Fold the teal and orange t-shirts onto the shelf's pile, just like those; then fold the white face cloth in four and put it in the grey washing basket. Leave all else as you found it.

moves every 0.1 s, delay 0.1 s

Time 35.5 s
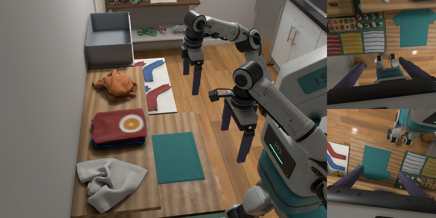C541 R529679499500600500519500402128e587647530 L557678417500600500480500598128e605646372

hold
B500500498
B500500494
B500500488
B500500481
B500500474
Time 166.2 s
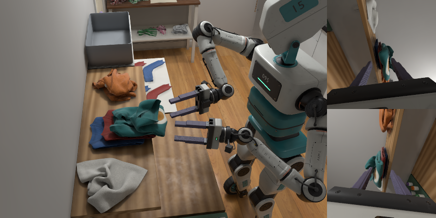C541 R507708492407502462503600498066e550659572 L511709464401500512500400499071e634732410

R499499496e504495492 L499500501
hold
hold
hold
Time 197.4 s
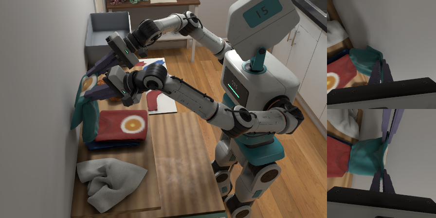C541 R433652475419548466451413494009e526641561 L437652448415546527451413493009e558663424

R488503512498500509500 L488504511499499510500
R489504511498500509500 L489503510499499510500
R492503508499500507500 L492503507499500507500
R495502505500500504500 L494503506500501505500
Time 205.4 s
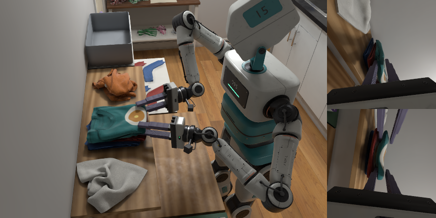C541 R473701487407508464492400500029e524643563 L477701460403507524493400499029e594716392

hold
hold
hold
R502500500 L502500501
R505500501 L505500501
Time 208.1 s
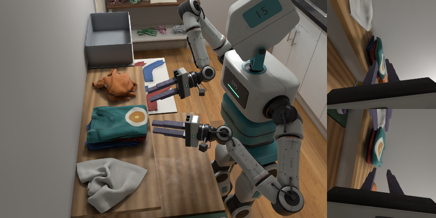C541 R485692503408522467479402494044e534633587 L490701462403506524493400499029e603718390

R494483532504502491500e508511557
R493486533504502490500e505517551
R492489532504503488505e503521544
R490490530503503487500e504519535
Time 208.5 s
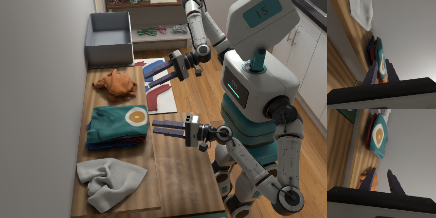C541 R482684517412538472464407490049e537640610 L490701462403506524493400499029e603718390

R488491529503503487500
R485490528503503487500
R482491529504504487503
R479493528504504487500
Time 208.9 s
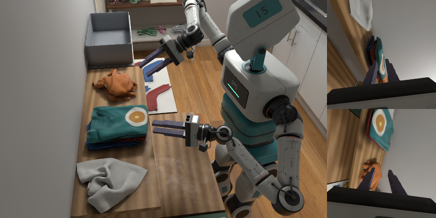C541 R476680530421556477445418488052e539646620 L490701462403506524493400499029e603718390

R477493526503503487500
R475493527503503488500
R473494527504503488500
R470495527504504487500e493496489
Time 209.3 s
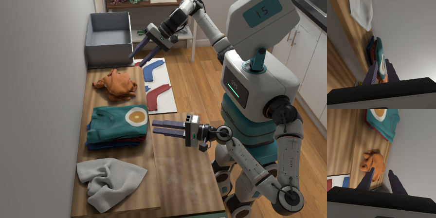C541 R466677542433572484429431487052e537648621 L490701462403507524493400499029e603718390

R468496526503504487500e491495485
R468498524503503489500e488497482
R470499521503503490506
R477499516503503493500
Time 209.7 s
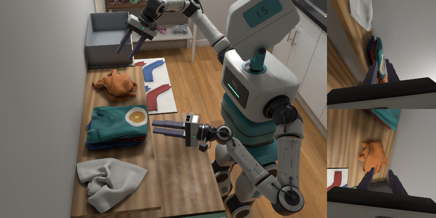C541 R452676554448585490416447488052e532646613 L490701462403507524493400499029e603718390

R485499510502502496500
R493499505501501498500
hold
hold
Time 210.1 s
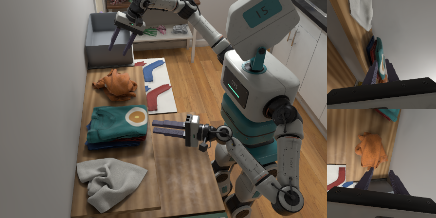C541 R447676557454589493412454488058e529646609 L490701462403507524493400499029e603718390

hold
hold
R503502503500500502500
R508505505499500503500
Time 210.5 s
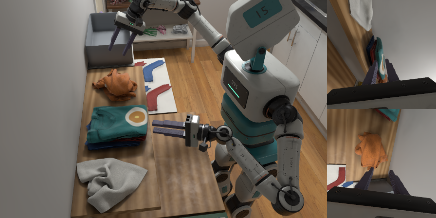C541 R447676558453588494413452489058e530646610 L490701462403507524493400499029e603718390

R514509509499500505500
R518512511499500506500
R519516512499500507500
R518519511499500507500
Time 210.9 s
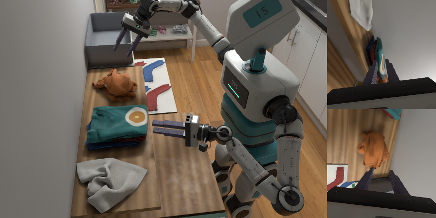C541 R453681562446584492417445489058e536652623 L490701462403506524493400499029e603718390

R515521508498500507500
R511522505498500507491
R509524503499500506500
R507525502499500505500
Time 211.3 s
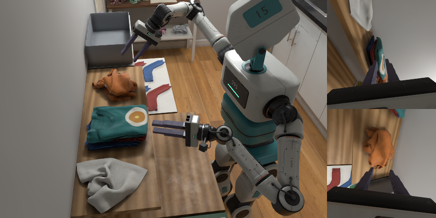C541 R460691565435576491425435491050e540661634 L490701462403507524493400499029e603718390

R505526501499500505500
R503525501500500504500
R502519500500500503500
R501513500500500502500
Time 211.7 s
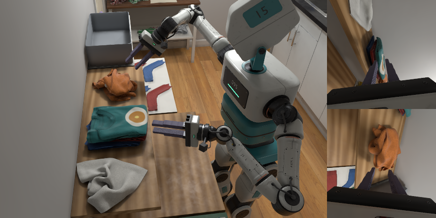C541 R461701565431571490429430491049e542668638 L490701462403507524493400499029e603718390

R501506501
hold
R500500500
hold
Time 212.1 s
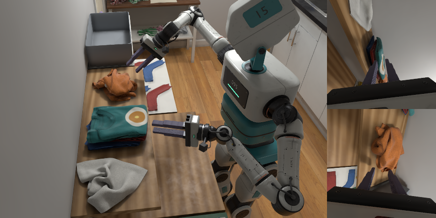C541 R462703565430570490430429491049e542670639 L490701462403506524493400499029e603718390

hold
R498498499500500499500
R495495499500500497500
R491492498501500495500
R488490497501500493500
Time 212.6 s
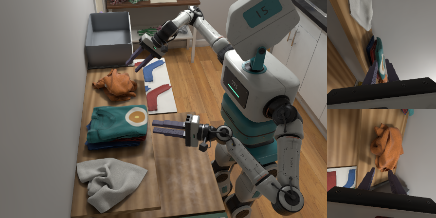C541 R460702565432573490428431491049e540667636 L490701462403506524493400499029e603718390

R487491496501500492500
R486492496501500492496
R485494497501500492500
R485496497501500492500e489485480
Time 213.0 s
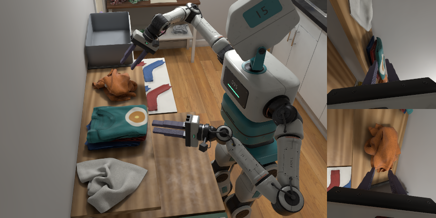C541 R454698563442581491420441490049e535660629 L490701462403507524493400499029e603718390

R485497497502500492506
R485499498502500492500
R484503498501500490500
R483505498501500489500
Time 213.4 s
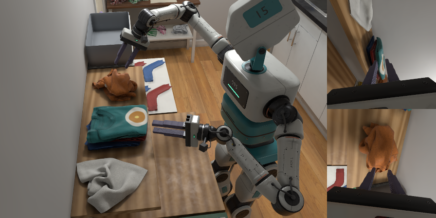C541 R447698562454588493412453489045e529655618 L490701462403507524493400499029e603718390

R485507498502500489500
R488509498502500490496
R491512498501500494500
R493515499
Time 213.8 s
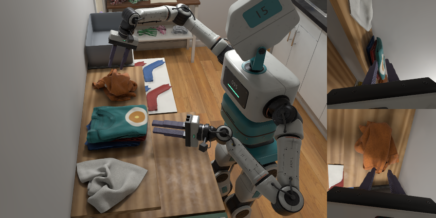C541 R441701561469595495406469488045e521655607 L490701462403507524493400499029e603718390

R494516500
R495517500
R497514499
R499509500500500500500
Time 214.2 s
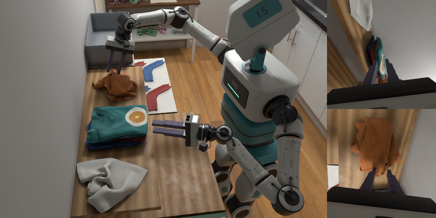C541 R439709561469595495406469488041e520658607 L490701462403507524493400499029e603718390

R500504501
hold
R500500500
hold
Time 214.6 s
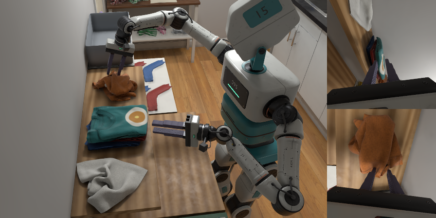C541 R439710561469595495406469488041e520658608 L490701462403507524493400499029e603718390

R500500500500500500490
R500500500500500500490
R500500500500500500490
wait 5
R500500500500500500490
R500500500500500500490
R500500500500500500490
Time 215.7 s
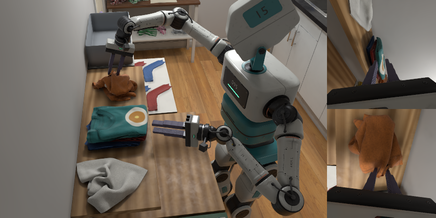C541 R439710561469595495406469488031e520658608 L490701462403507524493400499029e603718390

hold
R500500500500500500494
hold
hold
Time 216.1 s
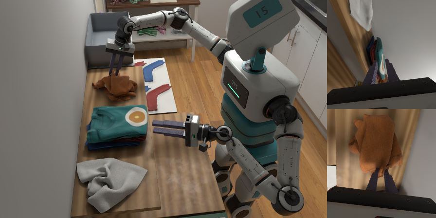C541 R439710561469595495406469488016e520658608 L490701462403507524493400499029e603718390

hold
R500500500500500500492
R500500500500500500492
hold
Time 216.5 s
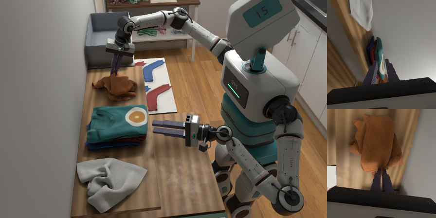C541 R439710561469595495406469488007e520658608 L490701462403507524493400499029e603718390

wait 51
R500495499
R500489498500500501500
R501480497500500502500
R502473496500500503500
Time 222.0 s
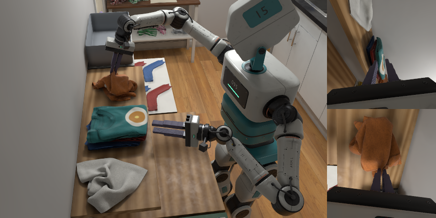C541 R439705560468595495406468488007e521657607 L490701462403507524493400499029e603718390

R504470495499500503500e507486496
R505468493499500503500
R506467493500500503500
R506468494500500503500
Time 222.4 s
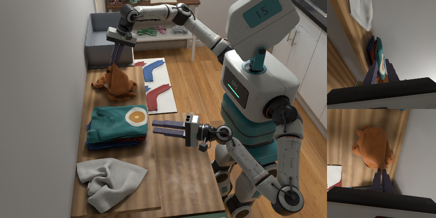C541 R441691558464593495408463488007e523651605 L490701462403507524493400499029e603718390

R506468495499500504500
R506468494499500504500
R506468493500500505500
R506468493500500507500
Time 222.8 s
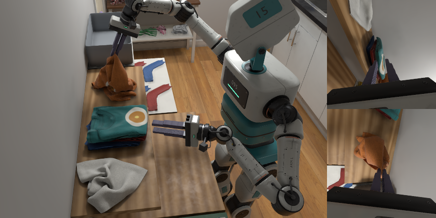C541 R444677555457590494410457489007e526646603 L490701462403506524493400499029e603718390

R507468493499500508500
R508468494498500507500
R510469494499500507500
R511469494499500508500e513487502
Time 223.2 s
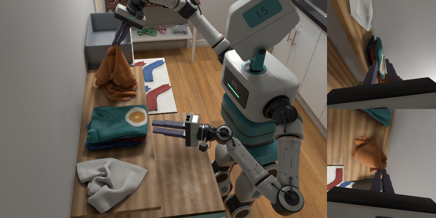C541 R447662552447585492416447489007e531641603 L490701462403507524493400499029e603718390

R511469494499500507500
R511470494499500507500
R511470494499500507500
R512470494499500507500
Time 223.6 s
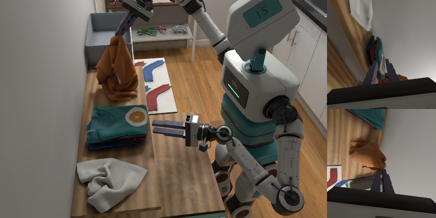C541 R452649549438578491423438490007e536637603 L490701462403507524493400499029e603718390

R512471494499500507500
R512474495499500507500
R509480496499500505500
R506487498499500503500
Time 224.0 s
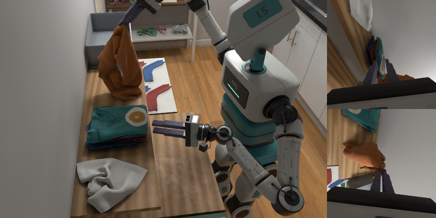C541 R458637547431571490429430491007e540633603 L490701462403506524493400499029e603718390

R502494499
hold
R500500500
hold
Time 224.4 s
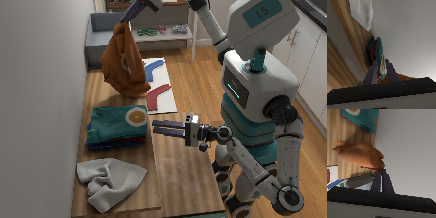C541 R458636547430571490430429492007e540633603 L490701462403507524493400499029e603718390

hold
hold
hold
B494500498
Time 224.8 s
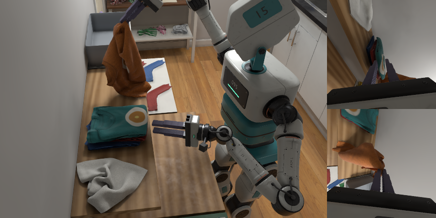C541 R458636547430571490430429492007e540633603 L490701462403507524493400499029e603718390

B482500493
B469500487
B458501483
B449501480
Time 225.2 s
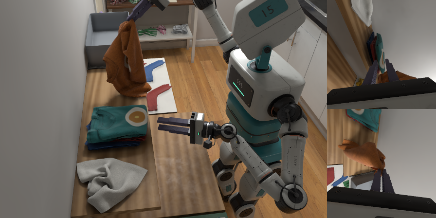C541 R471636556430571492429430494007e555633609 L500701470404507527493400499029e610718394

L501500500 B443501477
B440501476
B440501476
B443501477
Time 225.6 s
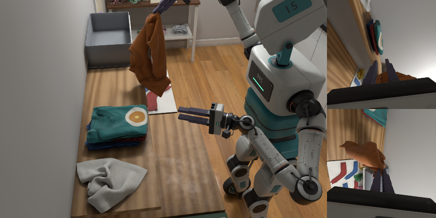C541 R499636574429571497429429499007e587633620 L522701486406506534493400499029e626718402

B449502479
B457501483
B468500487
B481500492
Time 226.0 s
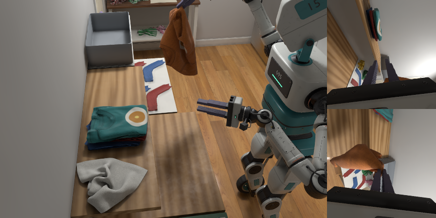C541 R522635585429571501430429503007e612633627 L540701496408506539493400500029e638718407

hold
hold
hold
hold
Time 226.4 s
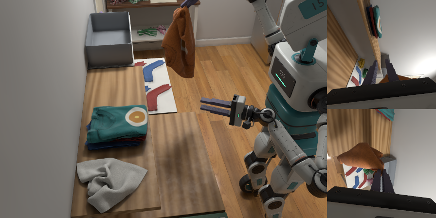C541 R522636586430571502429429503007e613633627 L540701497408507540493400500029e639718407

hold
hold
hold
hold
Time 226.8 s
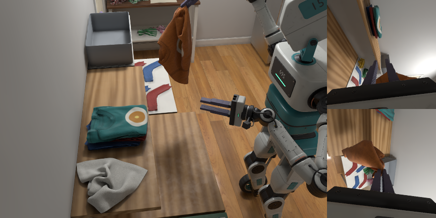C541 R523636586429571502429429503007e613633627 L540701497408507540493400500029e639718407

hold
hold
hold
hold
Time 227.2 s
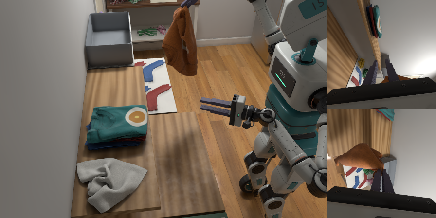C541 R523636586429571502429429503007e613633627 L540701497408507540493400500029e639718407

hold
hold
hold
hold
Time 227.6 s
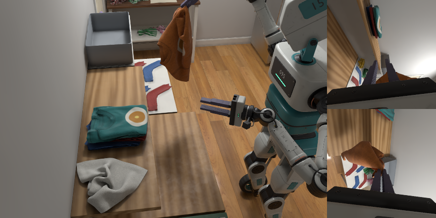C541 R523636586429571502429429503007e613633627 L540701497408507540493400500029e639718407

hold
hold
hold
hold
